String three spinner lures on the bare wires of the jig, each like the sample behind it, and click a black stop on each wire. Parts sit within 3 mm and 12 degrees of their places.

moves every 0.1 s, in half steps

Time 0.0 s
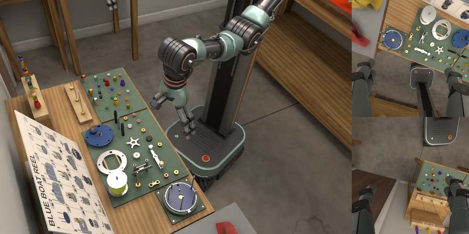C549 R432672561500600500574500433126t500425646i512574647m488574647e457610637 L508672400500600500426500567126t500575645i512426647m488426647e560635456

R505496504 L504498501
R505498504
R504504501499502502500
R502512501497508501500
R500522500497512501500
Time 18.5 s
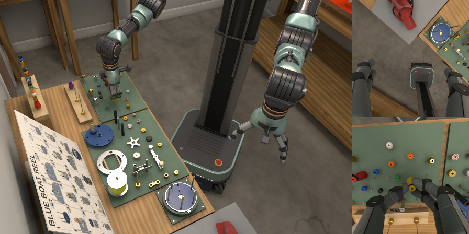C549 R449733485500600500548500412004t500490646i512511646m488509647e486669557 L568672379500600500408500539126t500575645i512426647m488426647e598635450

R442426500
R433430500
R426430499
R425428498
R425430498
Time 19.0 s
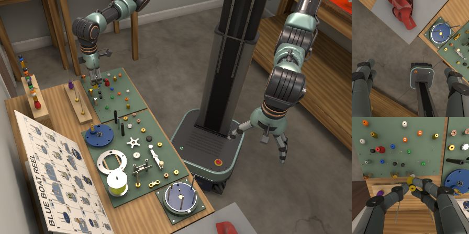C549 R431715485500600500548500412004t500490646i512511646m488509647e471661555 L568672379500600500408500539126t500575645i512426647m488426647e598635450

R426434499
R428448501
R431462501
R445478500
R460490500
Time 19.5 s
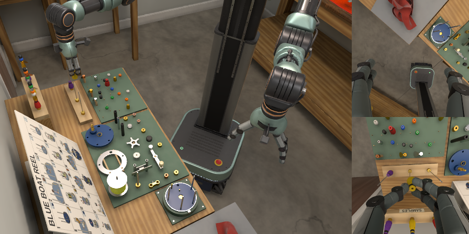C549 R413705484500600500548500412004t500490646i512511646m488509647e460652549 L568672379500600500408500539126t500575645i512426647m488426647e598635450

R480498501
R496500502
hold
hold
hold
hold
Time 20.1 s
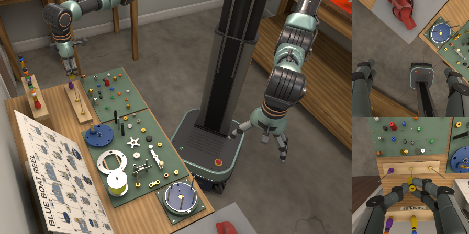C549 R411705484500600500548500412004t500490646i512511646m488509647e460651548 L568672379500600500408500539126t500575645i512426647m488426647e598635450

R504498501
hold
R504496501
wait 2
R502500501
R500502500
R503504500
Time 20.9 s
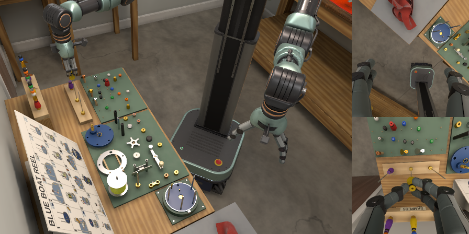C549 R411706484500600500548500412004t500490646i512511646m488509647e460651548 L568672379500600500408500539126t500575645i512426647m488426647e598635450

R503504500
R503506503
R503506503
R503504503
hold
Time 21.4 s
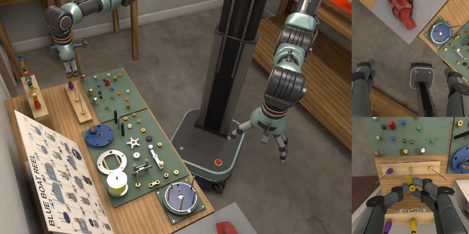C549 R411708484500600500548500412004t500490645i512511646m488509647e460651547 L568672379500600500408500539126t500575645i512426647m488426647e598635450

hold
hold
R503514503
R503532503
R503552503
